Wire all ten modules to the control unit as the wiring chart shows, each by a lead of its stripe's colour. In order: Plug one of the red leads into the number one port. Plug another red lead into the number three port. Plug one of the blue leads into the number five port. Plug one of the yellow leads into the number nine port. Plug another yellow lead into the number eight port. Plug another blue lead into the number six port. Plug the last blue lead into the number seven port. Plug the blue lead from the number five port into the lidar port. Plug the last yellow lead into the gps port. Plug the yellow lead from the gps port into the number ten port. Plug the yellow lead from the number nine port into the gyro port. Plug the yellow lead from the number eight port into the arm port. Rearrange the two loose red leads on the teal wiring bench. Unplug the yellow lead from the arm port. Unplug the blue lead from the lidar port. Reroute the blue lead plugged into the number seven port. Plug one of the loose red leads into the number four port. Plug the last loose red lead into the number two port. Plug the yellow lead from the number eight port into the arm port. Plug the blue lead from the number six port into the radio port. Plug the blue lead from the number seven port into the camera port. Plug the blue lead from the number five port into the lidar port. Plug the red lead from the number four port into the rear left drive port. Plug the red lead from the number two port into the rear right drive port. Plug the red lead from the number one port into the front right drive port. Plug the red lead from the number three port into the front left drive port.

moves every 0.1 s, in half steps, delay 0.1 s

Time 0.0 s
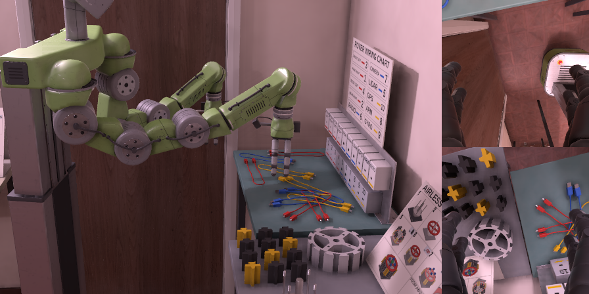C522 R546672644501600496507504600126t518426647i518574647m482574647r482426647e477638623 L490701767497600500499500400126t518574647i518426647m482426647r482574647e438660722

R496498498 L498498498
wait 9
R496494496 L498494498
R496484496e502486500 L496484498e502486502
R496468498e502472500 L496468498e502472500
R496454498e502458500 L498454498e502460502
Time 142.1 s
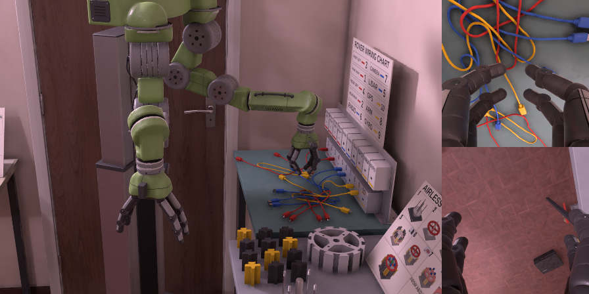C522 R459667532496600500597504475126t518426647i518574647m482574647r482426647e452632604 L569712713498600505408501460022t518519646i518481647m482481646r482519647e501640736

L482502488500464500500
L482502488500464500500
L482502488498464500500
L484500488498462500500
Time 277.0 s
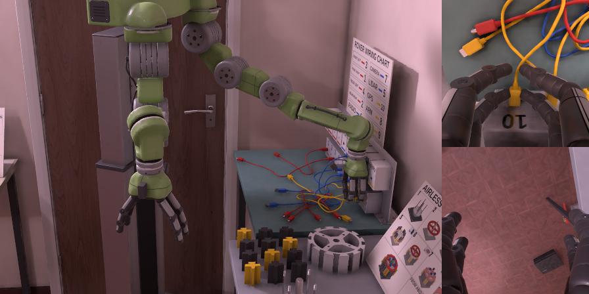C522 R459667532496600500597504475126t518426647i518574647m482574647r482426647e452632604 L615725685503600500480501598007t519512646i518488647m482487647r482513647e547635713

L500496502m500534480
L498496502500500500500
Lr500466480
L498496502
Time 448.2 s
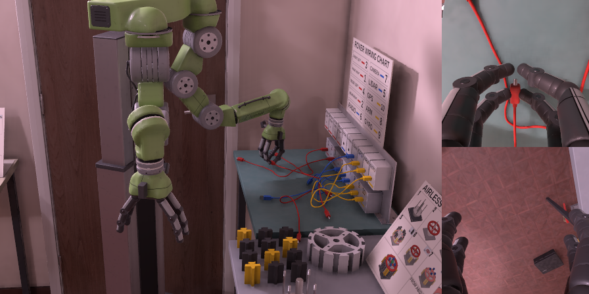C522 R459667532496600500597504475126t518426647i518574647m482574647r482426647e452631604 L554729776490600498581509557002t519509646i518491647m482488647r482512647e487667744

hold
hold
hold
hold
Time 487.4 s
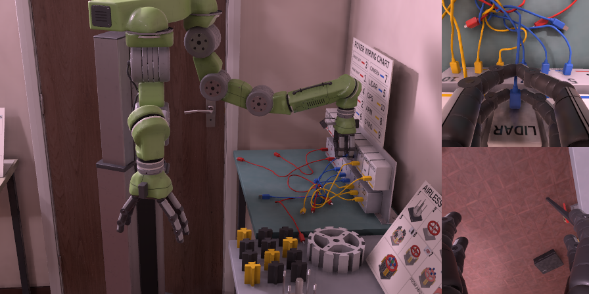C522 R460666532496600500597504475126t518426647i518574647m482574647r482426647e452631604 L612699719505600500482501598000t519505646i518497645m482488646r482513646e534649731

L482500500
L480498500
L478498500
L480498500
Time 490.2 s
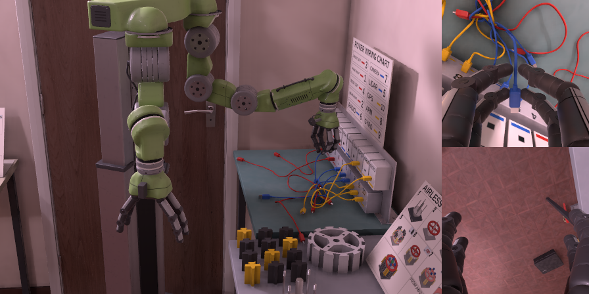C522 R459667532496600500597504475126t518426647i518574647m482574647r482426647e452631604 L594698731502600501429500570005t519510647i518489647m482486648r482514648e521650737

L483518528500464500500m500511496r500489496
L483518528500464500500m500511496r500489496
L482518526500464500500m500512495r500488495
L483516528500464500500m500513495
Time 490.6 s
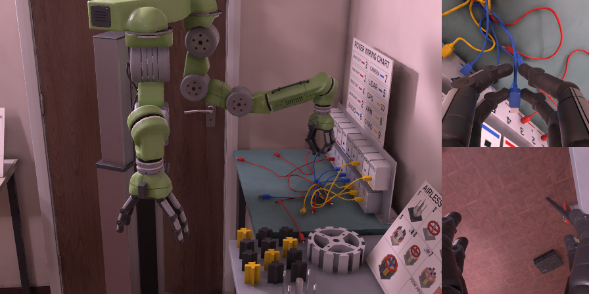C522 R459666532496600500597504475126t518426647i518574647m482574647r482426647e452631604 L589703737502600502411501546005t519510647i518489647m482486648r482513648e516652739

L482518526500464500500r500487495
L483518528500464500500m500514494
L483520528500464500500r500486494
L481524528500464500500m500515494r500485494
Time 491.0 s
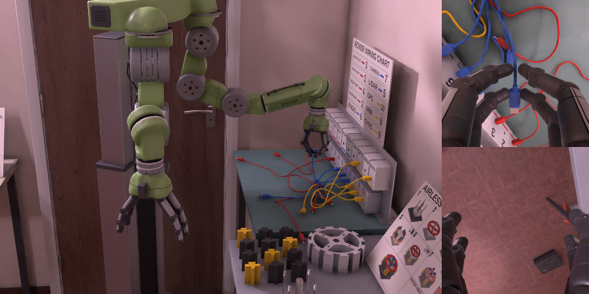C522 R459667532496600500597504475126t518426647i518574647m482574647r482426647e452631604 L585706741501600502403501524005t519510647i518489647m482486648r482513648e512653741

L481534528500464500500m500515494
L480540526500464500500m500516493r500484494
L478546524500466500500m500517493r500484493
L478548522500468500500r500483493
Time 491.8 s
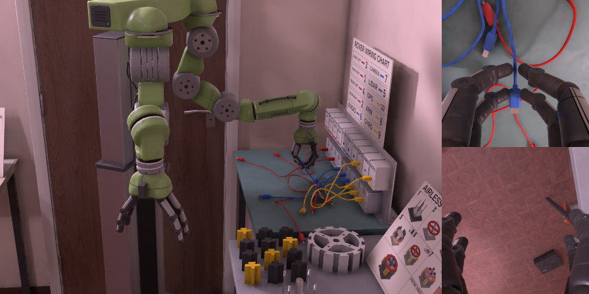C522 R459666532496600500597504475126t518426647i518574647m482574647r482426647e452631604 L576723748500600502402500479005t519510647i518489647m482487647r482513647e504659743

L496506504500496500500
Lm500520491r500480491
Lm500521491
Lr500479491
Lm500522490
L498502502r500478490
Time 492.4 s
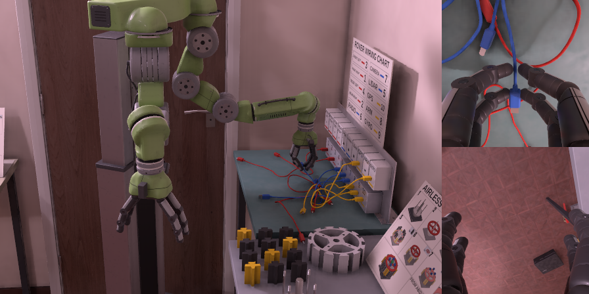C522 R459667532496600500597504475126t518426647i518574647m482574647r482426647e452631604 L576724748500600502403500477005t519510647i518489647m482487647r482513647e503660743

L498504502
L498510502m500523490
L498516500m500523489r500477489
L498524500500498500500m500524489
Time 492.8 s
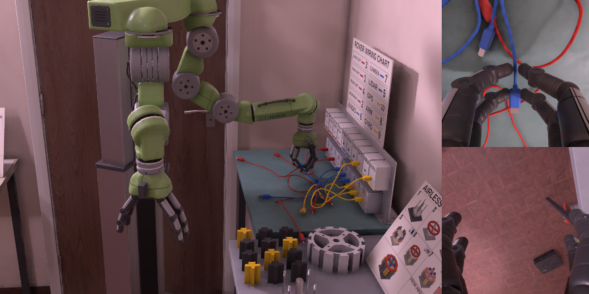C522 R459667532496600500597504475126t518426647i518574647m482574647r482426647e452631604 L576726748500600502403500477005t519510647i518489647m482487647r482513647e503660743

L498526500r500476489
L498524500m500525488r500476488
L498520500r500475488
L498512500
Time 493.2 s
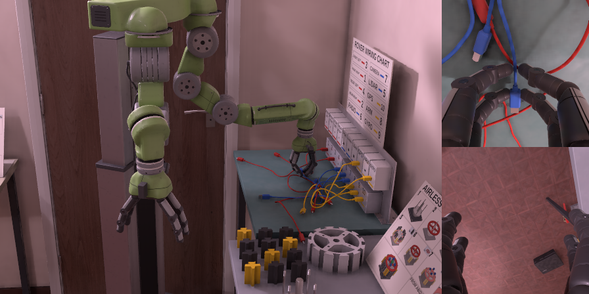C522 R459666532496600500597504475126t518426647i518574647m482574647r482426647e452631604 L576731748499600502403500476005t519510647i518489647m482487647r482513647e503662743

L498508500m500526487r500474487
hold
Lr500473487
Lm500527487
Lm500527486r500473486
Lt500503500i500498500m500525487r500475487
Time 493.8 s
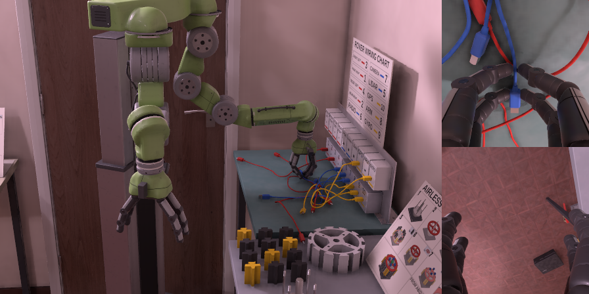C522 R459667532496600500597504475126t518426647i518574647m482574647r482426647e452631604 L576732748500600502403500476005t519510647i518489647m482487647r482513647e503662743

Lt500509500i500492500m500519488r500481488
Li500492500m500517488r500483488
Lm500516489r500484489
Lm500515491r500485491
Lm500514492r500486492
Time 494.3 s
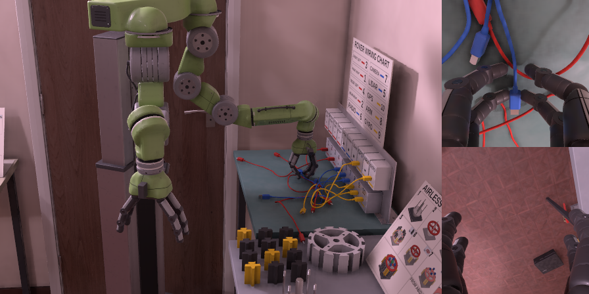C522 R459666532496600500597504475126t518426647i518574647m482574647r482426647e452631604 L576732748500600502403500476021t519519647i518482647m482487644r482513644e503662743

Li500499500m500513493r500487493
Lm500512495r500488495
Lm500511496r500489496
L500498502m500510497r500490497
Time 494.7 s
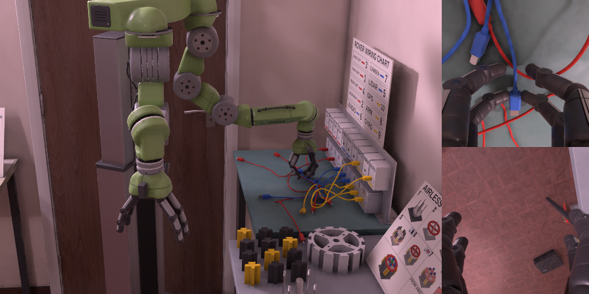C522 R459666532496600500597504475126t518426647i518574647m482574647r482426647e452631604 L576732748500600502403500476022t519519647i518481647m482487643r482514643e503662743

L498496502m500509497r500491497
L498490502m500508498r500491498
L498484502m500507498r500492498
L500474502m500506499r500493499
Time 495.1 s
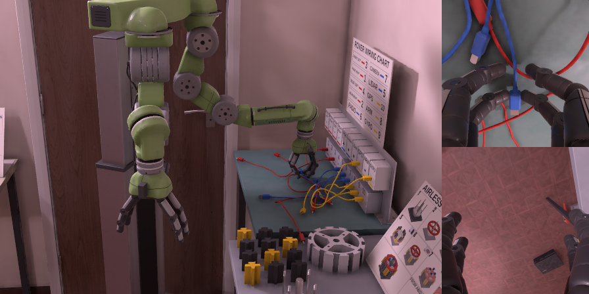C522 R459666532496600500597504475126t518426647i518574647m482574647r482426647e452631604 L576731748500600502403500476022t519519647i518481647m482486644r482514644e503662743

L500464500500502500500m500506499r500494499
L504456492500514500500m500505499r500496499
L508456486500526500500m500504499r500497499
L512462480500534500500m500503499r500497499
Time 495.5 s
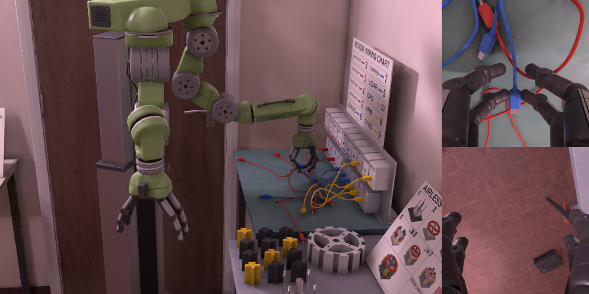C522 R459666532496600500597504475126t518426647i518574647m482574647r482426647e452631604 L576723747500600503401501483022t519519647i518481647m482486645r482514645e504659743

L514470480500536500500m500502500r500498500
L514472480500536500500m500501500r500499500
L512472480500536500500m500501500r500500499
L510474480498538502500m500501500r500500499
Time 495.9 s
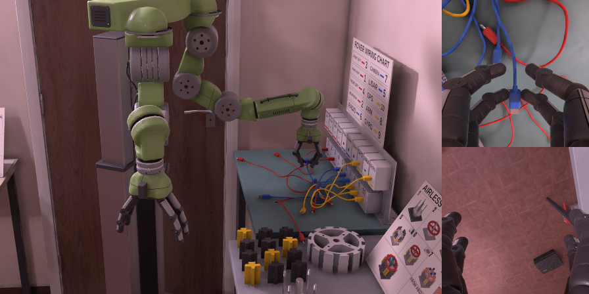C522 R459667532496600500597504475126t518426647i518574647m482574647r482426647e452631604 L579717744501600503400501506022t519519647i518481647m482485646r482515646e506658742

L510474478498538502500m500499500r500501500
L512474478500536500500m500498500r500502500
L512472480500536500500r500502501
L512474480500536500500m500497501r500503501
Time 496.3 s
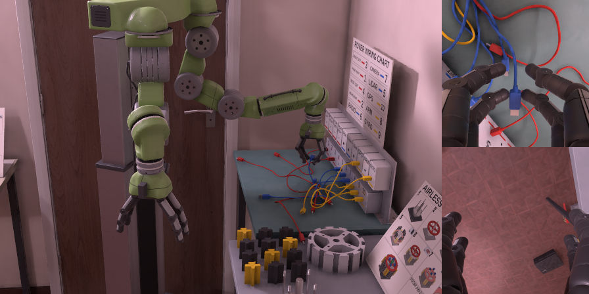C522 R459666532496600500597504475126t518426647i518574647m482574647r482426647e452631604 L583711739501600502407500536022t519519647i518481647m482484646r482516646e510655740

L514480480500536500500
L516486480500536500500
L518492482500536500500
L520498482500536500500m500499500
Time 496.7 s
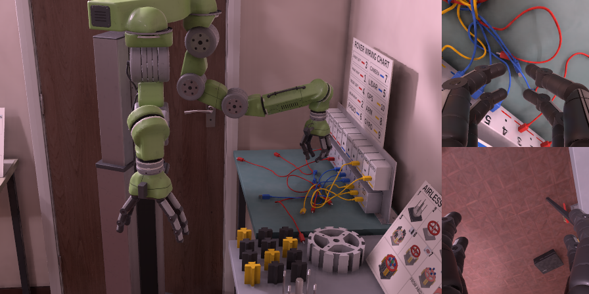C522 R459667532496600500597504475126t518426647i518574647m482574647r482426647e452631604 L587707735502600502418500557022t519519647i518481647m482482647r482519646e513654739

L522502482500536498500
L524504484500536498500
L524506484500536498500
L524506482500536498500
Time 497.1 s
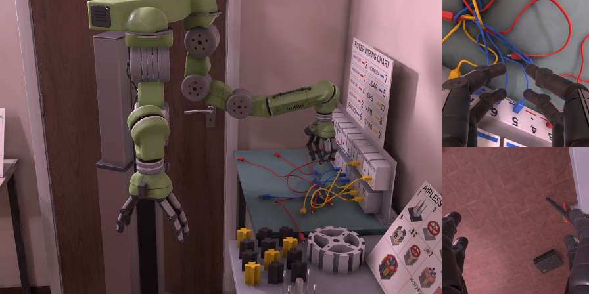C522 R459667532496600500597504475126t518426647i518574647m482574647r482426647e452631604 L594708731503600502438500579022t519519647i518481647m482481647r482519646e519654737

L522506482500536498500
L522504484500536498500
L524506484500536498500
L528512483500536498500
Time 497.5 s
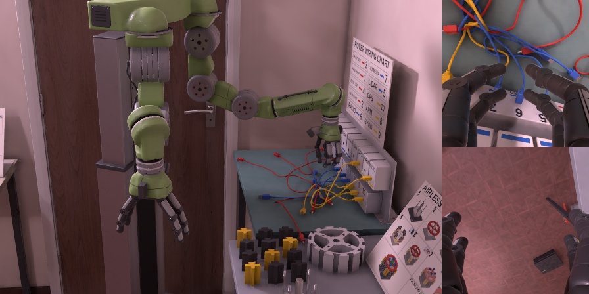C522 R459667532496600500597504475126t518426647i518574647m482574647r482426647e452631604 L600709727504600501462500592022t519519647i518481647m482481647r482519646e524654735

L530520485500534498500
L530526491498522498500
L526530500498510498500
L518528504500504498500
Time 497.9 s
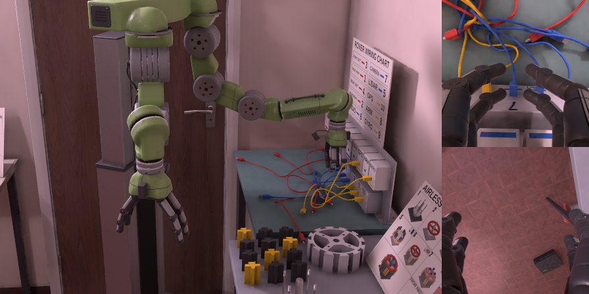C522 R459667532496600500597504475126t518426647i518574647m482574647r482426647e452631604 L608714724504600500481501598022t519519647i518481647m482481647r482519646e530654733

L514520504
L510514504
L506512504
L502508502
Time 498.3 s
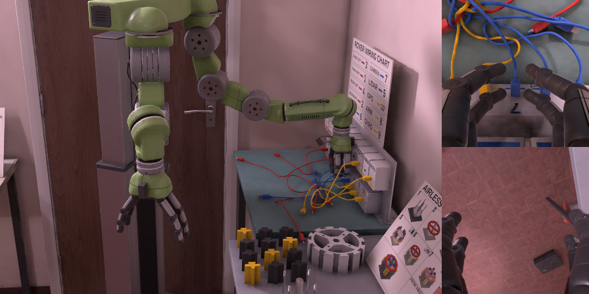C522 R459667532496600500597504475126t518426647i518574647m482574647r482426647e452631604 L611718724505600500482500598022t519519647i518481647m482481647r482519646e532654733

L502504502
hold
hold
hold
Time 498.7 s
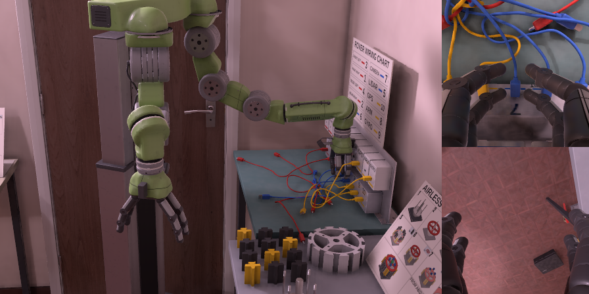C522 R459667532496600500597504475126t518426647i518574647m482574647r482426647e452631604 L612719724505600501482500598022t519519647i518481647m482481647r482519646e532654733

L498502502
L498506502
L498512502
L498516502
L498520502
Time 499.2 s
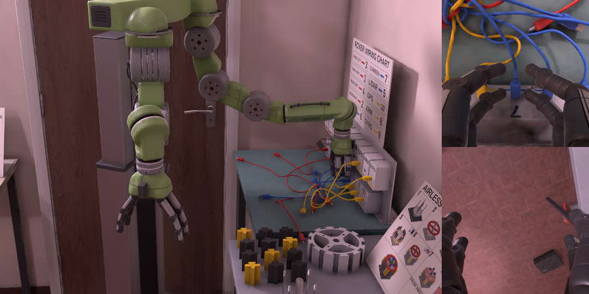C522 R459667532496600500597504475126t518426647i518574647m482574647r482426647e452631604 L611721724505600500482500598022t519519647i518481647m482481647r482519646e532655733

L500520502
L498514502
L498508502
hold
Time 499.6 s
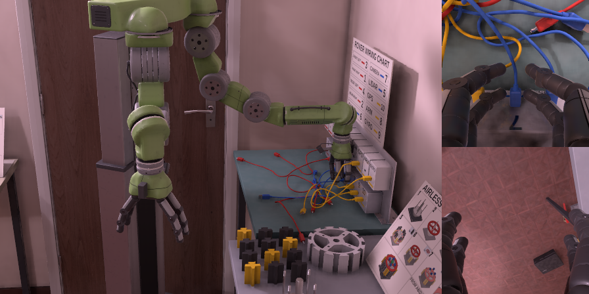C522 R459667532496600500597504475126t518426647i518574647m482574647r482426647e452631604 L612725724505600500482501598022t519519647i518481647m482481647r482519646e532656733

hold
hold
hold
Lt500497500i500503500m500503500r500497500
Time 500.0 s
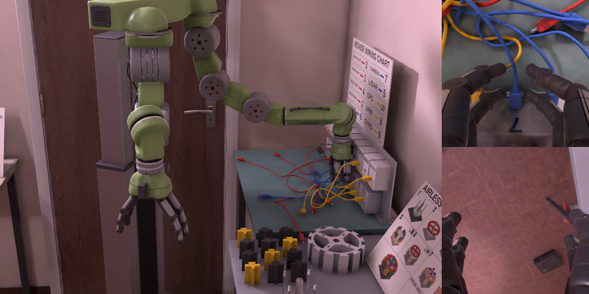C522 R459667532496600500597504475126t518426647i518574647m482574647r482426647e452631604 L611725724505600500482501598022t519519647i518481647m482481647r482519646e532656733

Lt500495500i500505500m500505500r500495500
Lt500495500i500505500m500505500
Lt500495500i500505500m500506500r500495500
Lt500495500i500506500m500506500r500500499
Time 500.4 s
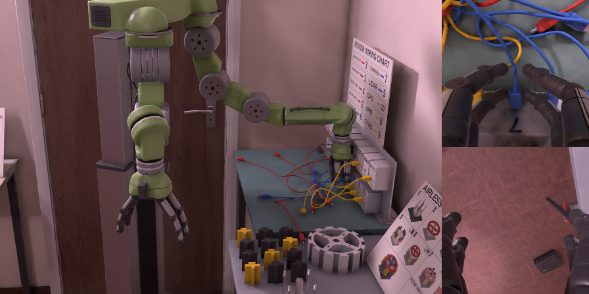C522 R459667532496600500597504475126t518426647i518574647m482574647r482426647e452631604 L611725724505600500482500598013t519514647i518485647m482485647r482515647e532656733

Lt500495500i500506500m500501500r500501500
Lt500495500i500506500m500500499
Lt500495500i500506500r500499500
Lt500494500i500506500
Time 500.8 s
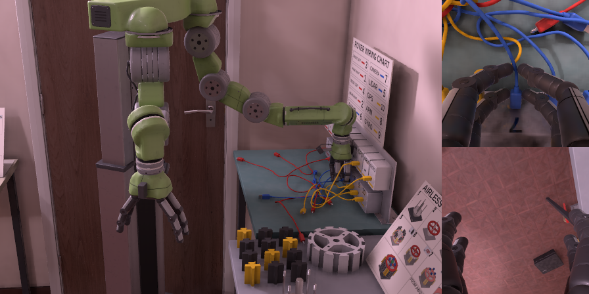C522 R459667532496600500597504475126t518426647i518574647m482574647r482426647e452631604 L611725724505600500482501598003t519509647i518490647m482486647r482517647e532656733

Lt500493499i500507499
Lt500494499i500506499
Lt500485493i500521490m500518493r500482493
Lt500474484i500536477m500533482r500466482
Lt500466476i500546464m500542471r500457471
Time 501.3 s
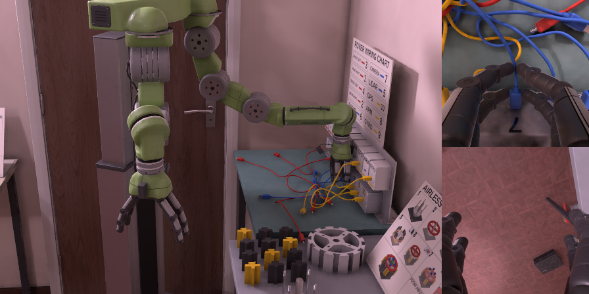C522 R459667532496600500597504475126t518426647i518574647m482574647r482426647e452631604 L611725724505600500482500598000t518507649i518491649m482487646r482514646e532656733

Lr500458472
Lm500541472
Li500545466
hold
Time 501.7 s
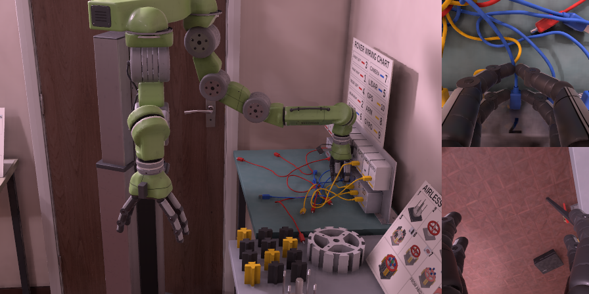C522 R459667532496600500597504475126t518426647i518574647m482574647r482426647e452631604 L611726724505600500482500598000t518506647i518492648m482488646r482513646e532656733

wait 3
L496498502
L494498502
L490498502t501468478
L484498502
L480500500
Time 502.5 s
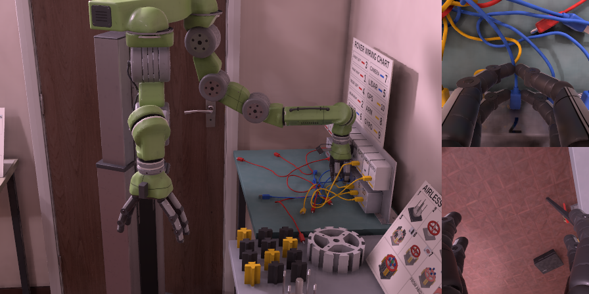C522 R460667532496600500597504475126t518426647i518574647m482574647r482426647e452631604 L611725724505600500482501598000t518506647i518492648m482488646r482513646e531656733

L476500500
L476498500
L482498500
L490498500
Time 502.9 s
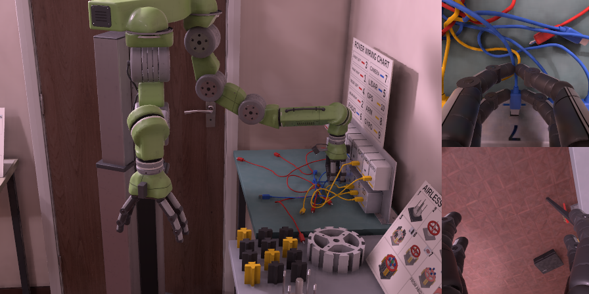C522 R459666532496600500597504475126t518426647i518574647m482574647r482426647e452631604 L607725724506600500482501598000t518506647i518492648m482488646r482513646e527658734

hold
L498500502
hold
hold
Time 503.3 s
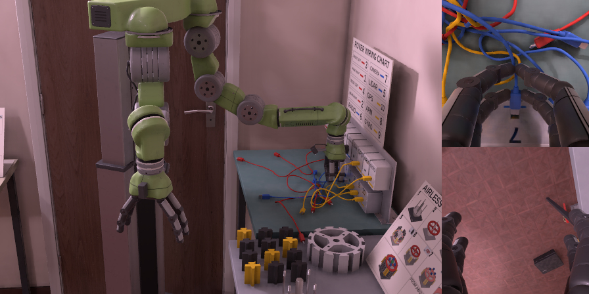C522 R460667532496600500597504475126t518426647i518574647m482574647r482426647e452631604 L606725723505600500482500598000t518506647i518492648m482488646r482513646e527658734

hold
hold
hold
L498496502500502500500i500544466
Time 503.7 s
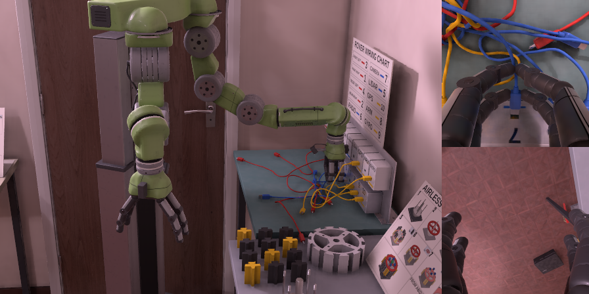C522 R459667532496600500597504475126t518426647i518574647m482574647r482426647e452631604 L606725724505600500482501598000t518506647i518492648m482488646r482513646e527658734

L496490502500504500500t500474484i500537475m500534480r500465480
L492482500500506502500t500489493i500518490m500518492r500481492
L488474500500510502500t500502499i500500498m500504500r500494500
L486462502498514502500t500504499i500497499m500502501r500496500
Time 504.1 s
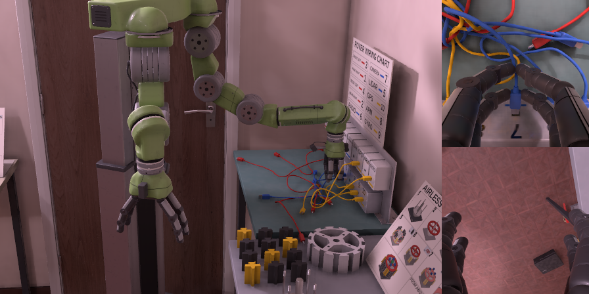C522 R459667532496600500597504475126t518426647i518574647m482574647r482426647e452631604 L605722723504600500487500599001t518508647i518492647m482487647r482514647e526658734

L484452502500518502500
L480446500500524502500m500504499r500494499
L478444498500530502500m500506498r500493498
L478450496500534504500r500492498
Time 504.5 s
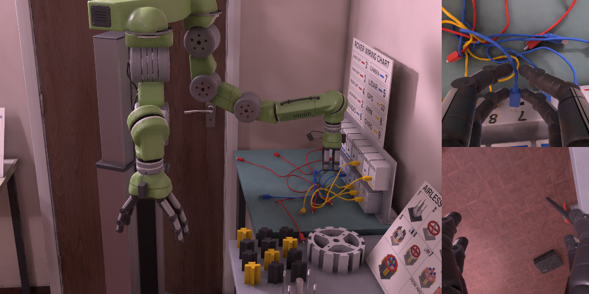C522 R459667532496600500597504475126t518426647i518574647m482574647r482426647e452631604 L602711723504600499504500600006t518511647i518489647m482486648r482514648e523656734

L478460496500536504500i500501499m500507497r500492497
L480472496500538502500t500499500m500508497r500491497
L482480494500538502500i500502499m500509497
L482484494500538502500m500509496r500490496
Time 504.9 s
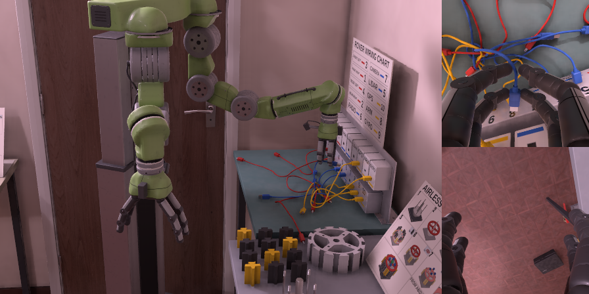C522 R459667532496600500597504475126t518426647i518574647m482574647r482426647e452631604 L598705720502600499531500595006t518510647i518489647m482486648r482514648e521654734

L484486494500538500500m500510496
L484486496500538500500r500489496
L482486494500538502500i500502499m500511496r500488495
L482484494500538502500i500503499m500512495
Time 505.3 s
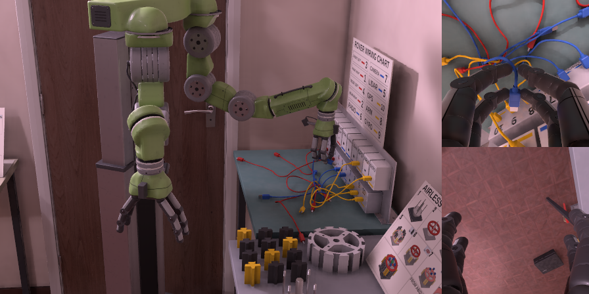C522 R459667532496600500597504475126t518426647i518574647m482574647r482426647e452631604 L596702718502600499553500585005t518510647i518489647m482486648r482514648e519654733

L482484494500538500500r500487495
L484486496500538500500m500513495r500487495
L484486494500538500500m500514495
L484486494500538502500r500486494e492486498
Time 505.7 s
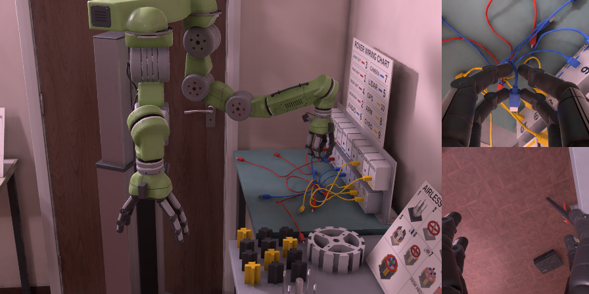C522 R459667532496600500597504475126t518426647i518574647m482574647r482426647e452631604 L593699715502600498577500564005t518510647i518489646m482486647r482513648e517654733

L484486494500538502500m500515494r500485494
L482490492500538500500i500503500
L482496490500538500500i500500501m500516493r500484493
L482500488498538500500i500499501m500517493
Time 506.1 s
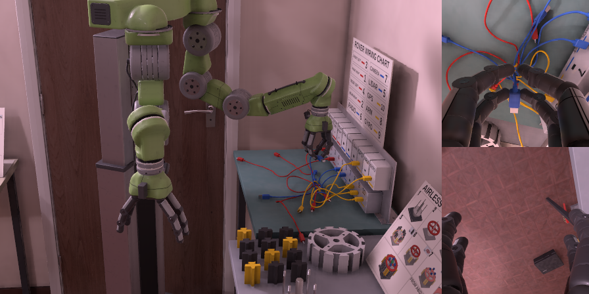C522 R459667532496600500597504475126t518426647i518574647m482574647r482426647e452631605 L590697711501600498592500540002t518510647i518491646m482486648r482513648e514653733

L482504488500538502500r500483493
L480506486500538500500m500518493
L480506484500538500500i500499500r500483492
L480508486500538500500m500519492r500482492
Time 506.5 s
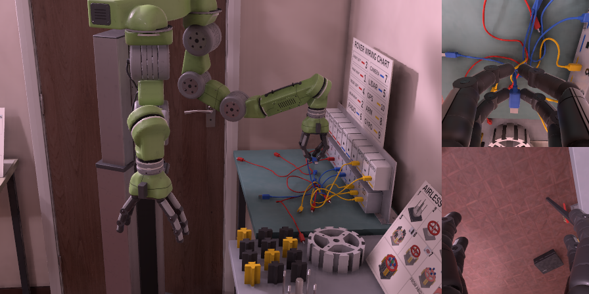C522 R459667532496600500597504475126t518426647i518574647m482574647r482426647e452631605 L586698707500600498599500516003t518510647i518491647m482486648r482513647e513655732

L480508486500538500500
L482508486498538500500m500520491r500481491
L482506484498538502500i500499500
L482506484500538502500m500521491r500480491
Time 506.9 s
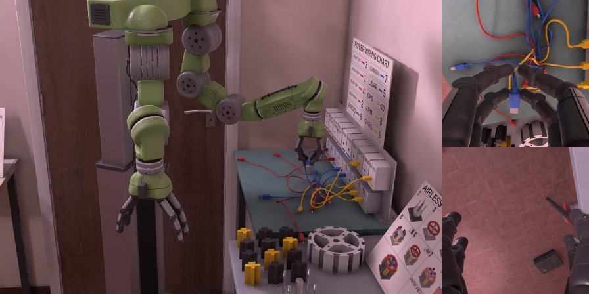C522 R459667532496600500597504475126t518426647i518574647m482574647r482426647e452631605 L581700702499600498599500484003t518510647i518490647m482486648r482513647e509658732

L482508486500536500500m500522490
L482508486500534500500i500499500
L482506488500532500500m500523490r500479491
L484504490500528500500m500523489r500479490
